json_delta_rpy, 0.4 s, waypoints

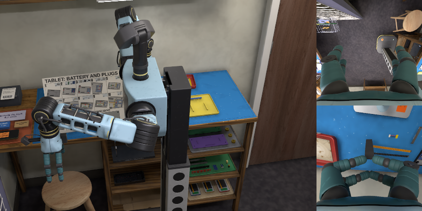R -54 -639 965, 1 -5 -100, 99 13 0, 9, tips 19 -12 109, 19 13 109, -19 6 107, -19 -5 107. L 387 409 1290, 0 0 -100, 0 -100 0, 112, tips 19 66 131, 19 -66 131, -19 -66 131, -19 66 131. Base. Camera 207 1409 2227, -13 -80 -59, -99 16 1

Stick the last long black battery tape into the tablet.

{"right": {"position": {"x": 101.0, "y": -14.1, "z": 4.8}, "rotation": {"roll": 0.0, "pitch": -0.5, "yaw": 28.4}, "grip": 0.00, "thumb": {"thumb_x": 0.0, "thumb_y": 6.2, "thumb_z": -4.3}, "index": {"index_x": 0.0, "index_y": -9.4, "index_z": -6.4}, "middle": {"middle_x": 0.0, "middle_y": -5.9, "middle_z": -4.0}, "ring": {"ring_x": 0.0, "ring_y": 5.7, "ring_z": -4.5}}, "left": {"position": {"x": 0.4, "y": -0.1, "z": -0.1}}, "base": {"forward": 0.1, "left": -0.2, "turn_left": 0.0}}
